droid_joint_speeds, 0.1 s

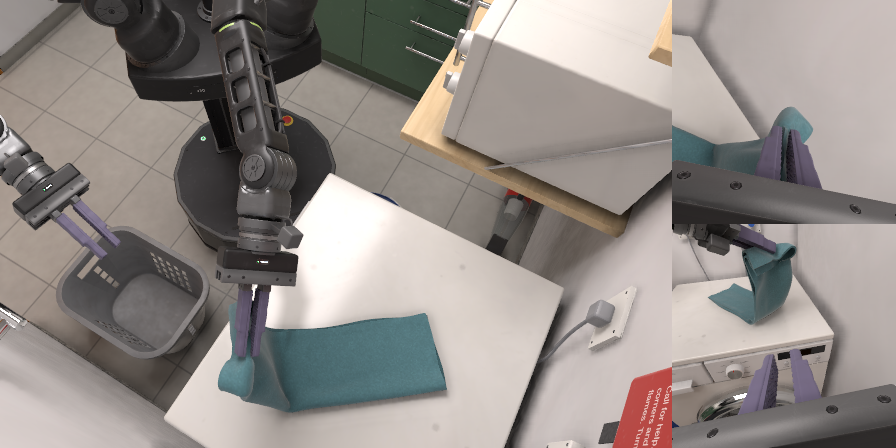R joints 91 36 77 116 12 18 86, 591 -276 1013, 72 51 -47, 63 -76 16, 18. L joints -45 69 -56 60 92 22 142, 837 -70 1063, 83 -34 -45, -14 -89 43, 9. Torso joints 550. Camera 1028 4 1810, -42 13 -90, 27 96 1

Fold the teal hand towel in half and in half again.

[0.00, 0.00, 0.00, 0.00, 0.00, 0.00, 0.00, 0.84, 0.00, 0.00, 0.00, 0.00, 0.00, 0.00, 0.00, 0.95, 0.000]
